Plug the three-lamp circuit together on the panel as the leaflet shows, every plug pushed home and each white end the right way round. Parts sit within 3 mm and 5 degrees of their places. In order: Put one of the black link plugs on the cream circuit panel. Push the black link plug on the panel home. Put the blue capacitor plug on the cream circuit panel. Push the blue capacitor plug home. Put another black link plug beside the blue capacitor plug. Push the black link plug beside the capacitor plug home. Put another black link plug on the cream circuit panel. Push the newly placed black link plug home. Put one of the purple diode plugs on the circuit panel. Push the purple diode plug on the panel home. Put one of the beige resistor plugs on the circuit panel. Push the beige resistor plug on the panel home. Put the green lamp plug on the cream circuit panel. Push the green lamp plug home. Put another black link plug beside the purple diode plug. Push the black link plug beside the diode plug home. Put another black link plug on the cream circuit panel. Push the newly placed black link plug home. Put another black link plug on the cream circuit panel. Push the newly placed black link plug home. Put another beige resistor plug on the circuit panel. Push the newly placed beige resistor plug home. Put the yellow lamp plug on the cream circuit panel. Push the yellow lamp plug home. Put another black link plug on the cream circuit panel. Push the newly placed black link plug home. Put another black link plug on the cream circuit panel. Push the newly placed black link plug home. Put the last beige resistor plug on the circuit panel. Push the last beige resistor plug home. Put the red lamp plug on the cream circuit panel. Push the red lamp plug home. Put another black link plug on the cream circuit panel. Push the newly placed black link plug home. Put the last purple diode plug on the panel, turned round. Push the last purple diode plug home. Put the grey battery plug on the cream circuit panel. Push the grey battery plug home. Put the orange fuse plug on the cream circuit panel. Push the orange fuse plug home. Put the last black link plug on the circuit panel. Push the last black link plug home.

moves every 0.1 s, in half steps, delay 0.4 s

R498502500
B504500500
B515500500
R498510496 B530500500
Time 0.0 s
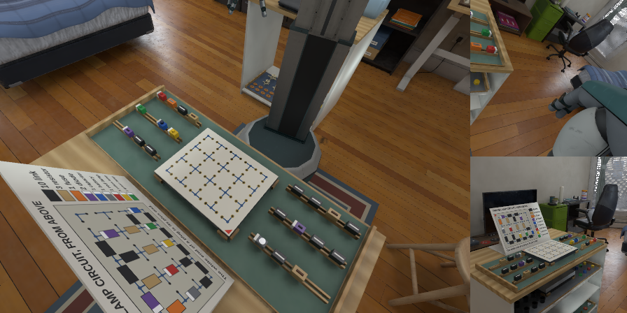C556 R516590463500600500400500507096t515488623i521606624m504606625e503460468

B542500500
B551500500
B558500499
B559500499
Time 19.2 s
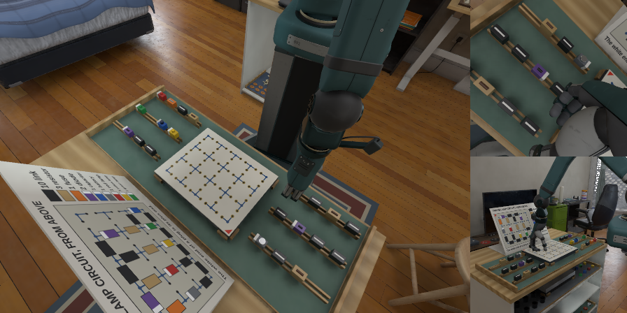C556 R551619318538580547449560438034t515533625i523580605m505584611e552486361

Rt500470500i500493504m499492504
Rt500477499i500493503m500492503
Ri499493503m500492503
Ri499493503m500492503
Ri499493502m500492502
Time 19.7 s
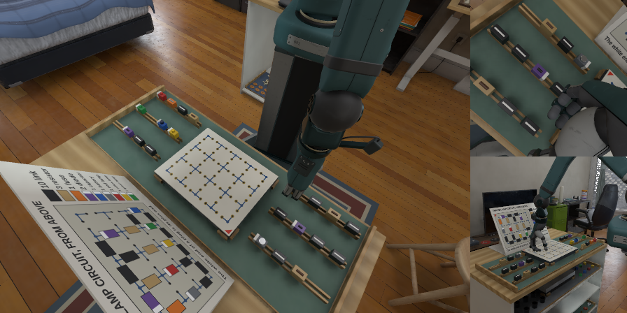C556 R551619318538580547449560438049t516511626i524574609m504577615e552486361

Ri499492502m500492502
Ri499492502m500492502
Ri499492501m501491500
Ri500492501m501489498
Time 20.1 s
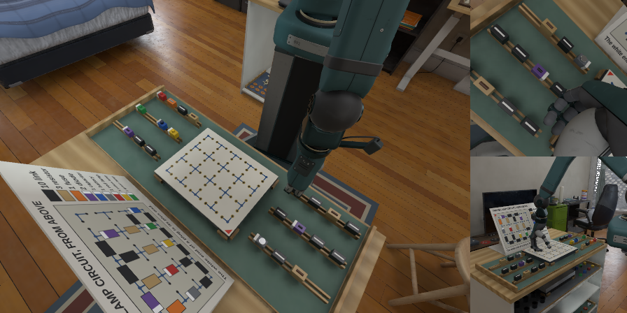C556 R551619318538580547449560438053t515498624i522565613m504567619e552486361

Ri500492500m501489497
Rt500505500i499492500m500488494
Ri499492500m500491495
Ri499492499
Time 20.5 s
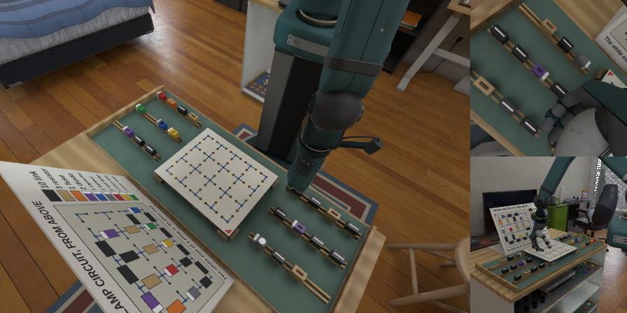C556 R551619318538580547449560438044t515498624i521557615m504558621e552486361

Ri499492499
Ri500496500
Ri500498501
hold
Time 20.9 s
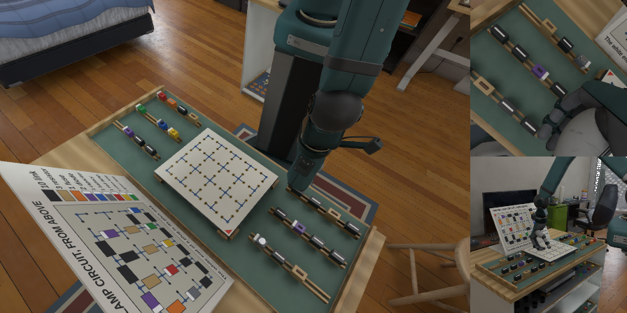C556 R551619318538580547449560438027t515503624i521546615m504544614e552486361

hold
hold
hold
R500510500t500499500
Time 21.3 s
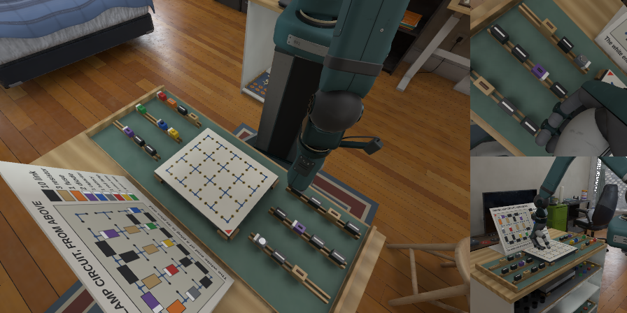C556 R551619318538580547449560438024t515503624i520541616m505543614e552486361

R500514498
R498522496500502500500
R495530495500504500500
R495540491500504500500
R495550489500506500500t500499500
R495556489500508500500
R495554489500506500500
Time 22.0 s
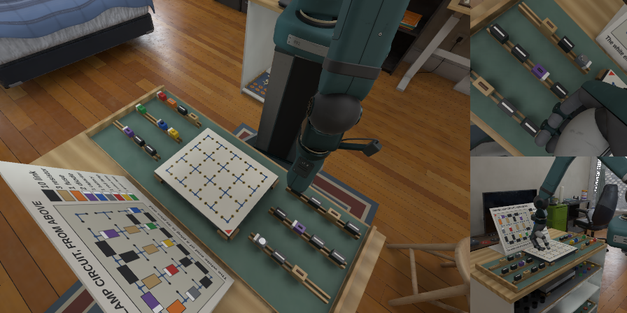C556 R551621317539580546449560439025t515503624i520541616m505543614e552488359

R495546491500504500500
R495536495498504500500t500499500
R498524498498504500500
R498516498
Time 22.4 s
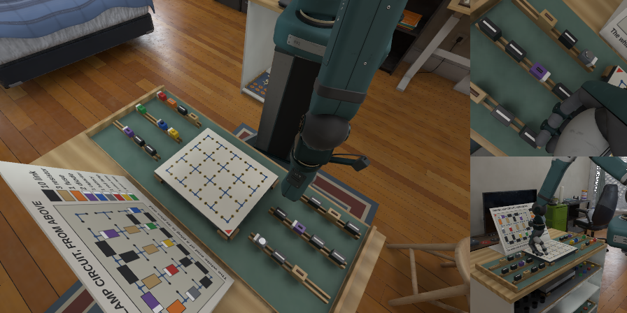C556 R550632315541579545446561442025t515502624i520541616m505543614e550496353

hold
hold
hold
hold
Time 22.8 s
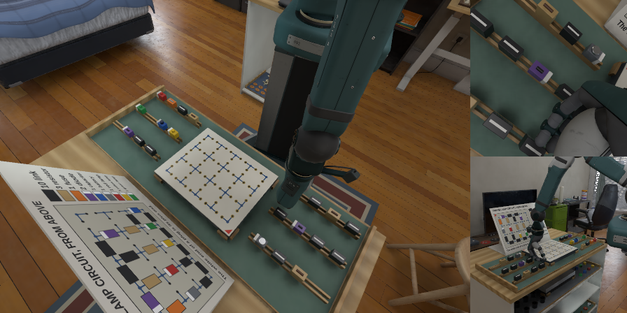C556 R549636314542580544445560443026t515501624i520541616m505543614e549499350

R500510500
R500514500
R498518500
R498524500
R500526500
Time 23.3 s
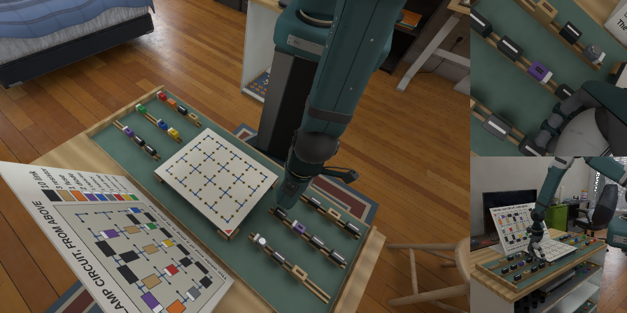C556 R549636313542580543444560443026t515501624i520541616m505543614e549500350

R500526500
R498522502
R500516502
R502512504
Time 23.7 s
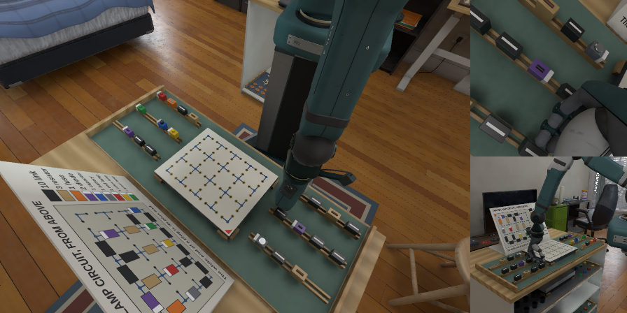C556 R549639314542580544445560443026t515501624i520541616m505543614e549502349

hold
hold
R500508502
hold
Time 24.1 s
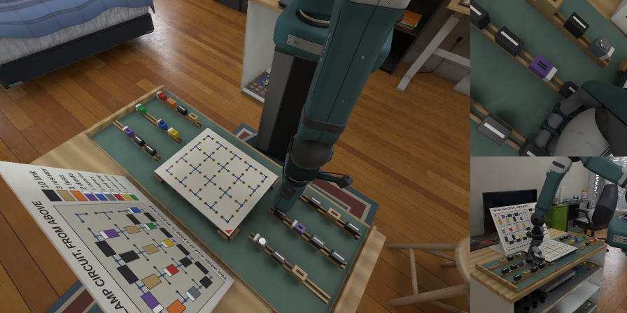C556 R549641314542580543445560443026t515501624i520541616m505543614e548504348

hold
hold
Rt500511501
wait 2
Rt500504500
hold
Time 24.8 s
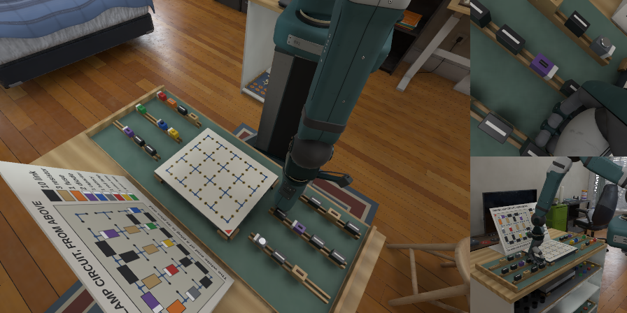C556 R549642314542580543444560443024t515503625i520541616m505543614e548503348

Rt499502500
Rt498501500
Rt498500500
hold
Rt499499500m500499500
hold
Rt500499500
Rt501501500
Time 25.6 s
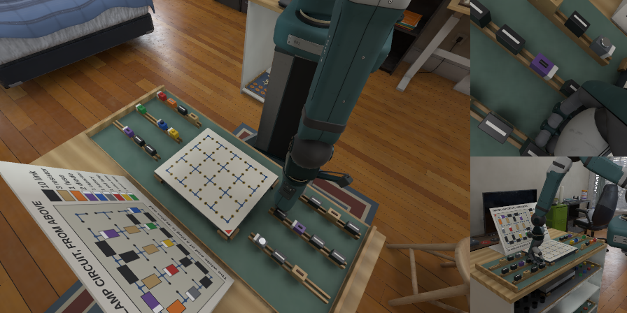C556 R549642314542580543444560443017t514511625i520541616m505543614e548503348

Rt501509500
hold
Rt501511500
Rt501513499m500500499
Rt501514499m500500498
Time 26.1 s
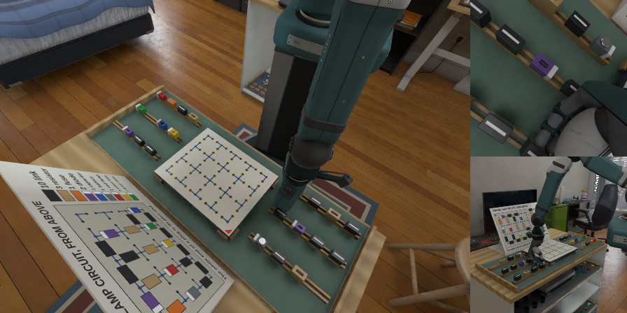C556 R549642314542580543444560443016t514511625i520541616m505543614e548503348

Rt501515498i500499499
Rm501498498
Rt501515498i500497498m501498500
hold
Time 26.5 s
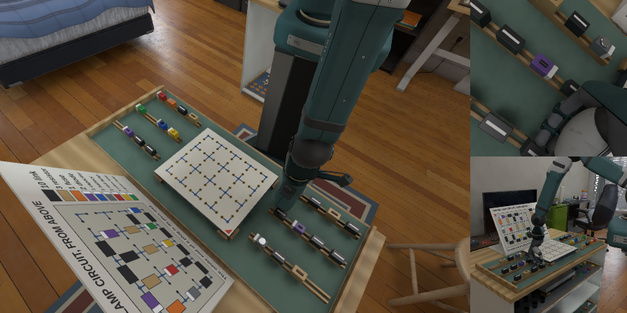C556 R549641314542580543445560443014t514514626i520542616m505543614e549503348

hold
Rt501508500i499498499m500500501
R500506500t501509500i498497498
R500500498i498496498
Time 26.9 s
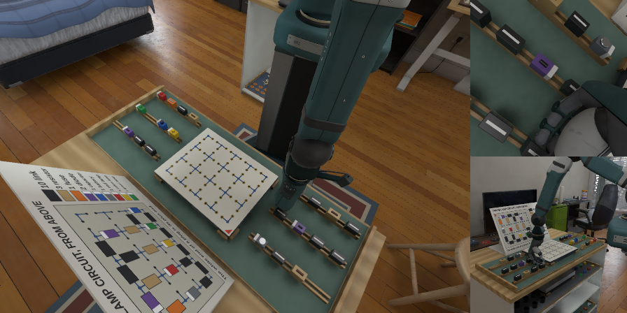C556 R549641314542580543445560443014t514514625i522542616m505543613e548503348

R500496500t501511499m500499501
R502490500t501512499
R502488500m500499500
R500490500t500500499i500501501m500500499
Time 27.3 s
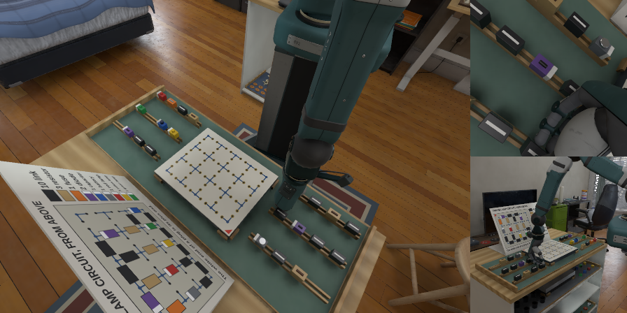C556 R549641314542580543445560443012t514515626i520542616m505544615e549503348

R500492500t500495500i500502501
R500498500t500494500
R500504500i500502501
Rt500498500
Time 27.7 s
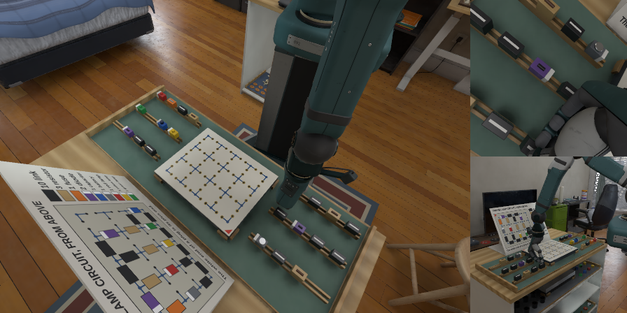C556 R549636314542580543444560443000t515525624i520539615m505542614e549500350

Ri500501500
hold
hold
Rt500489500i500502502m499505504
Rt501489500
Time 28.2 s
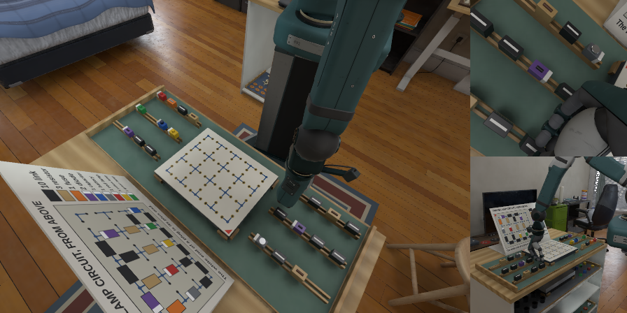C556 R550635314542580543444560443007t515520625i520541616m505542614e549499351

Rt501489500m499505504
Rt500493500i500502502m500503503
hold
Rt500496500m500502502
Rt500497500i501502502m500502502
Rt500497500
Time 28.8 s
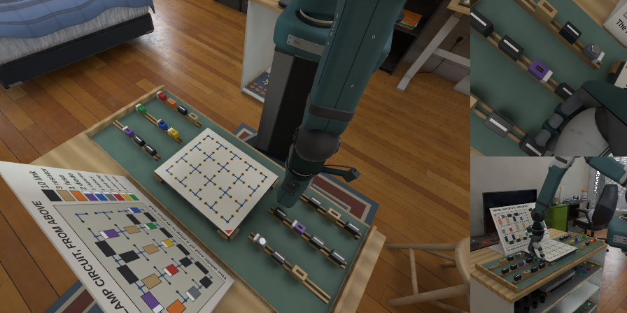C556 R550635314542580543444560443023t516508625i520544618m504548619e549499351

Rt499497500i501502501m501501502
Rt499497500i500502501m501501502
Rm500501502
Rt500499500i500501501m500501501
Ri500501501
R498508500i500501501
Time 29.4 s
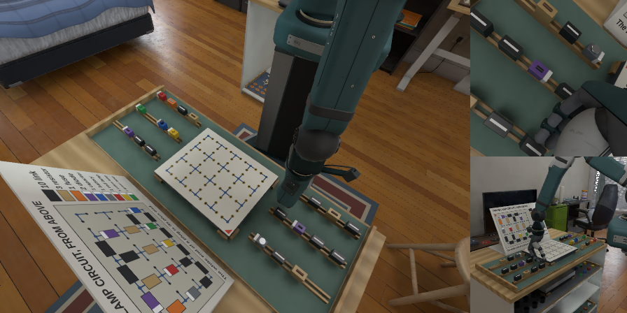C556 R550635314542580543444560443031t515503625i521547621m504551622e549499351

R498510500
R498514500
R498520500500502500500
R498524500
R500526500
R502526502
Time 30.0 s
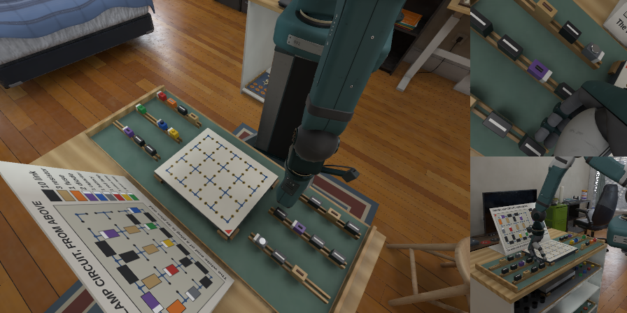C556 R549636314542580543444560443035t515501625i521550623m504552624e549499351

R502524502
R500518502500502500500
R500512502
hold
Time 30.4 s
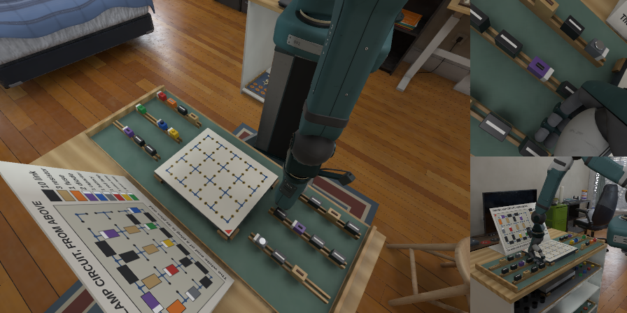C556 R549640314542580543444560443035t515501625i521550623m504552624e549502349

R500508502
hold
hold
Rt500509500
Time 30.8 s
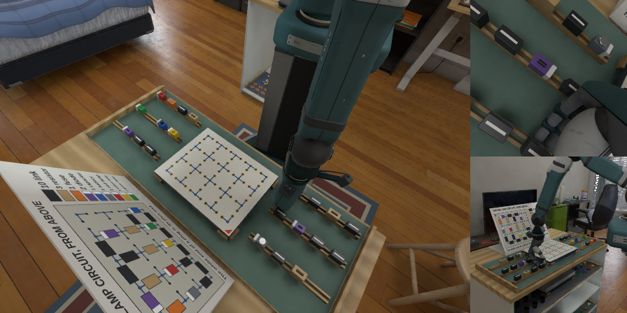C556 R549641315543580543444560444035t515501625i521550623m504552624e549503348

Rt499515500
Rt498515500
Rt499513500
Rt500511500
Rt501512499
Rt501513498
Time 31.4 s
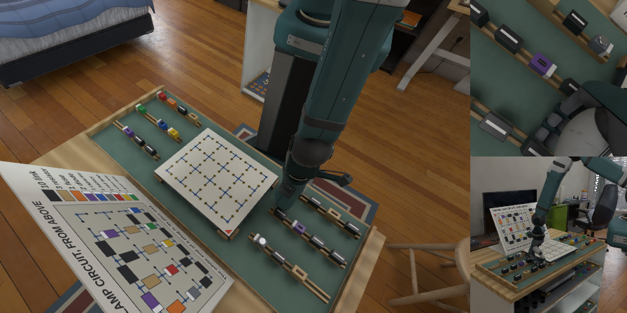C556 R549641315543580543444560444024t514511625i521550623m504552624e548503348

hold
Rm499499499
Rt500511499i501498499m499498498
Ri501497499
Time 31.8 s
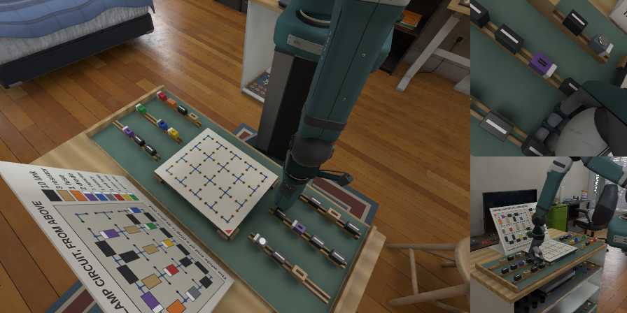C556 R550641315543580543444560444019t513517625i521550623m504553624e549503348

Ri500496498m501497498
hold
R498508498
R500506498
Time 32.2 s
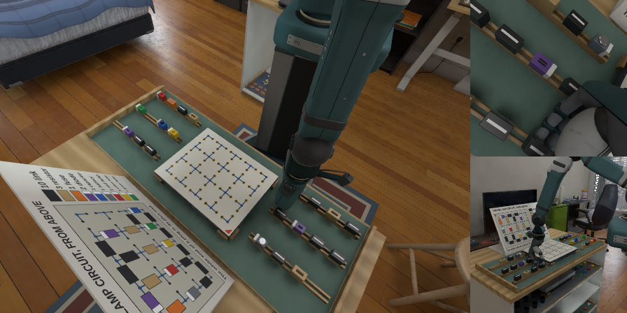C556 R550641315543580543444561444019t513518625i521550623m503553624e549503348

R500504498
R500502498
hold
Rt501510499i499500500m500497499
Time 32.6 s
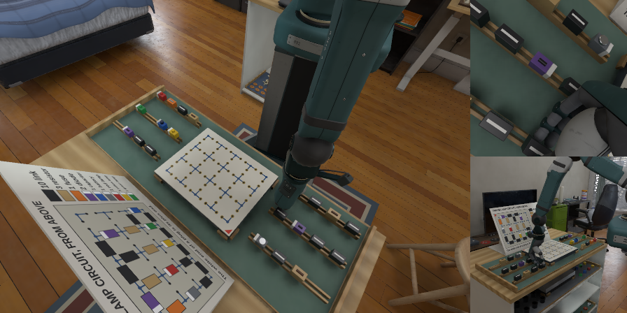C556 R549641315543580543444561444018t513518625i521549622m504553624e549503348

Ri499499500m500495499
Rt502509499i499498500
R498506498i499496499
Ri499495498m500493497
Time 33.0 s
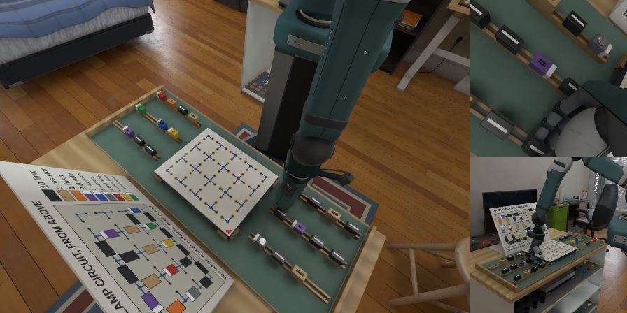C556 R550640315543580543444560444018t513519625i521550623m504554624e549502349

Ri500495498
Rt500509499
Rm501493496
hold
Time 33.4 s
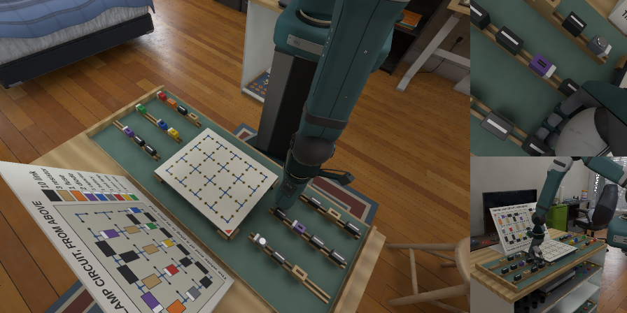C556 R550640315543580543444560444017t514520625i520551624m504554625e549502349

Rt499510498i501497499
R500508500t498510498i501498499
hold
hold
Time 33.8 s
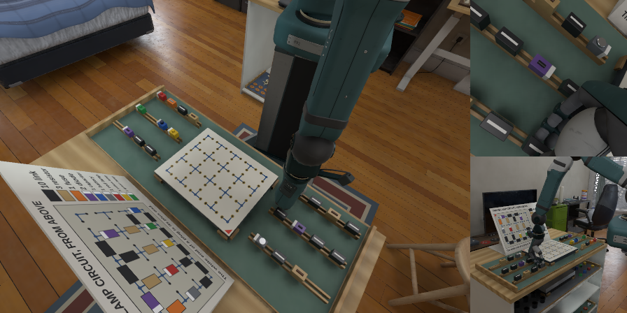C556 R549640315543580543444560444017t514519625i521550623m504553625e549502349

hold
hold
hold
R500506500
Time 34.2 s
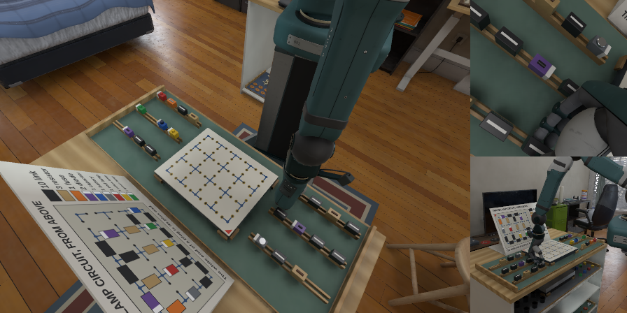C556 R549640315543580543444560444017t513519625i522550623m504553625e549502349

R500504500
R500504500
R500504500
hold
R500506500
hold
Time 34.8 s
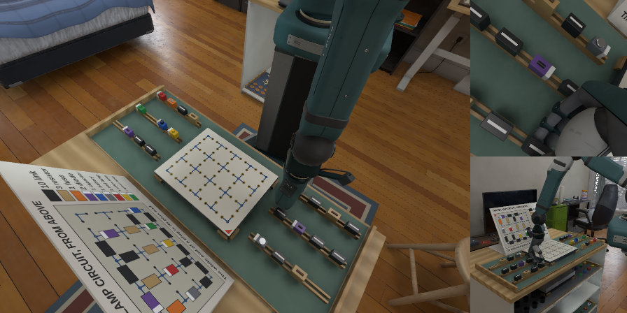C556 R549639315543580543444560444017t513519625i522550623m504553625e549502349

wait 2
Rt502495500i499499499m500499500
Rt503493500m500499500
Rt503492500m500501500
Rt501496500i499498499m500501500
